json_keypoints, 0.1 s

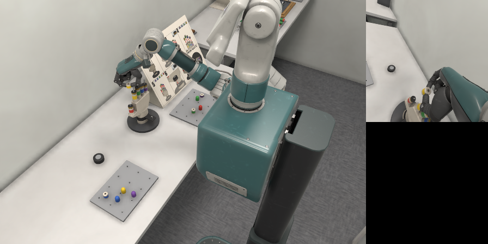R 576 -214 1023, 1 1 -100, 87 50 2, 5, tips 18 32 106, 18 60 108, 7 45 62, -10 42 56, -22 42 51. Base. Camera -84 516 1809, 35 -61 -71, -87 -50 0
{"arm": {"points": [574.8, -215.8, 1142.7, 565.2, -220.6, 1022.5, 587.0, -208.0, 1022.9], "thumb": [17.6, 32.3, 106.4], "index": [18.3, 59.8, 107.9], "middle": [6.7, 45.2, 62.4], "ring": [-9.9, 42.4, 56.1], "little": [-21.9, 42.0, 51.1]}, "base": [0.0, 0.0, 0.000]}

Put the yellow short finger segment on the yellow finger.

{"arm": {"points": [584.9, -244.4, 1146.8, 578.3, -247.3, 1026.6, 595.7, -237.3, 1027.1], "thumb": [17.5, 35.2, 104.9], "index": [19.2, 54.5, 105.5], "middle": [6.8, 44.4, 62.9], "ring": [-10.4, 41.8, 56.6], "little": [-21.2, 41.2, 50.7]}, "base": [0.1, -0.1, 0.000]}
